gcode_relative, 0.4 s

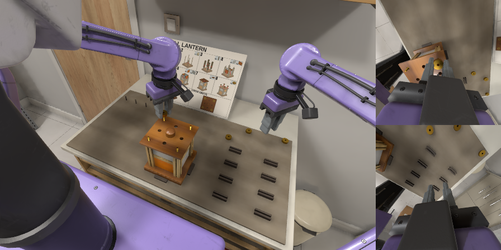R 514 -218 218, 0 0 -100, 76 -65 0, 24. L 447 114 207, 5 11 -99, 88 -48 -1, 24. Base. Camera 39 -136 626, 65 26 -71, 40 -92 3

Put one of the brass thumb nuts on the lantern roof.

T2 G91 G1 X0.6 Y-0.3 Z-3.7 A0.0 B0.0 C0.5 S0.0
